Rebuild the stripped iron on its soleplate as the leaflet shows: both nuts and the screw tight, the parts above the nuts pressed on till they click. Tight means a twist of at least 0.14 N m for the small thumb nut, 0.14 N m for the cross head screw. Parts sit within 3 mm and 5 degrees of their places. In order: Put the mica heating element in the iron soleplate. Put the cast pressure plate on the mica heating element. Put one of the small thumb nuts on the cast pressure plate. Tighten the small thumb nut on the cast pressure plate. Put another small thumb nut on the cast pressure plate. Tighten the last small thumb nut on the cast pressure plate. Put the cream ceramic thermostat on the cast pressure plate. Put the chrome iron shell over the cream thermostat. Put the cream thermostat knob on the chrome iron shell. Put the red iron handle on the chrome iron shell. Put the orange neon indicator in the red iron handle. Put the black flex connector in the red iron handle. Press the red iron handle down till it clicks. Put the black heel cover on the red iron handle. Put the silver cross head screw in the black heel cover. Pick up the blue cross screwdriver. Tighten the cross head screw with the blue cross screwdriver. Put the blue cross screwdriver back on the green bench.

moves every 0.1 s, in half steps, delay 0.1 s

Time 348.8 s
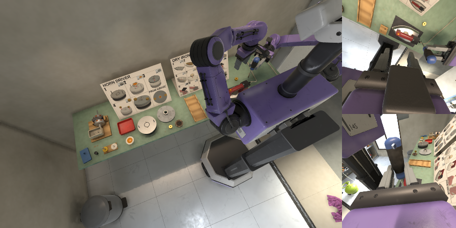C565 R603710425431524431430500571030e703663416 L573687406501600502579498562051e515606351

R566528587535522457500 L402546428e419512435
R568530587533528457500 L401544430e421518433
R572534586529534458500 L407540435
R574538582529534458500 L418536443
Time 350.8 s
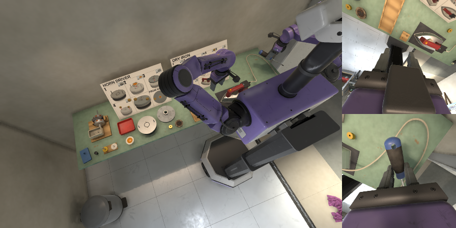C565 R652746474483598508550501587030e711666407 L543701384500600501579499562051e490611328

R536554516489556482500
R532560513488558484500
R523570508490554486500e463506545 Le500500500
R512578504491548491500
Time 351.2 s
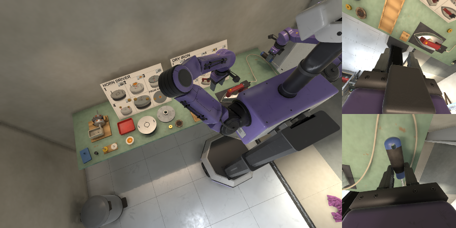C565 R659756477496600505577500564030e706664414 L543701384500600501579499562051e490611328

R504580501493536495500
R500570500
R500554498
R500538498
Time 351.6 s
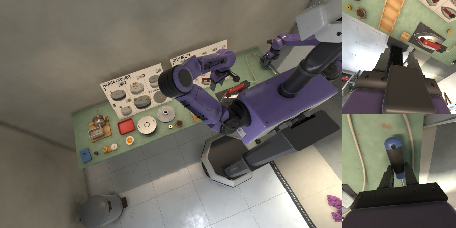C565 R662771478502600499592499540030e698666421 L543701384500600501579499562051e490611328

R500524498
hold
hold
hold
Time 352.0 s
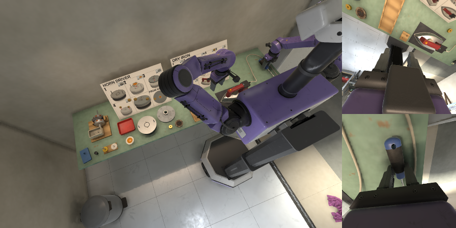C565 R662776478502600499592499539030e696668423 L543701384500600501579499562051e490611328

hold
R500500500500500500515
R500500500500500500513
hold
hold
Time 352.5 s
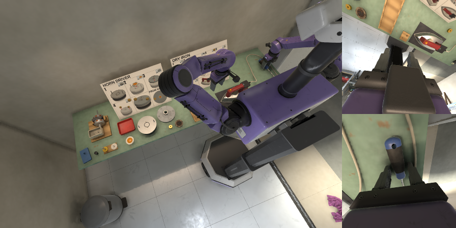C565 R662777478502600499592499539044e696668423 L543701384500600501579499562051e490611328

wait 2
R500476500
R500448500
R500414500
R500394498
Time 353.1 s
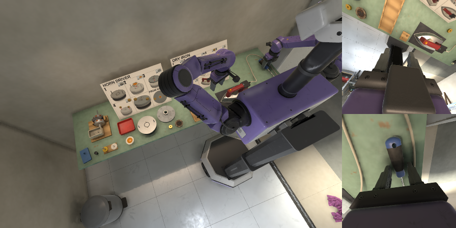C565 R662775478502600499592498539043e698667422 L543701384500600501579499562051e490611328

R500382500
R500378502
R500380502
R500384500
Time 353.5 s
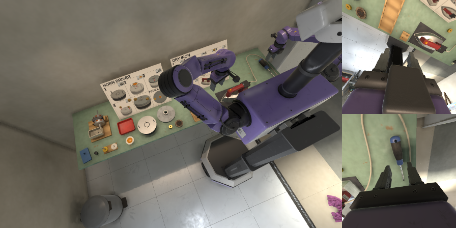C565 R662756478502600500592498539043e705663415 L543701384500600501579499562051e490611328

R498398500
R498414500
R500438500
R500460500
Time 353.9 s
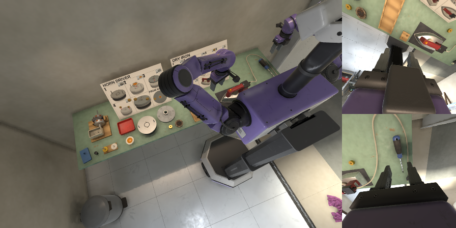C565 R662735478502600500592499539043e708662410 L543701384500600501579499562051e490611328

R500480500
hold
hold
hold
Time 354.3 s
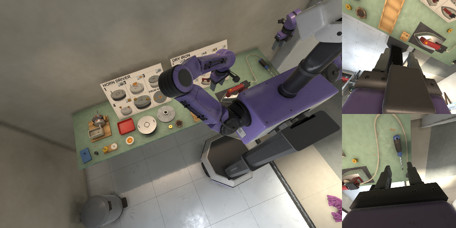C565 R662729478502600499592499539043e709662410 L543701384500600501579499562051e490611328

hold
hold
hold
hold
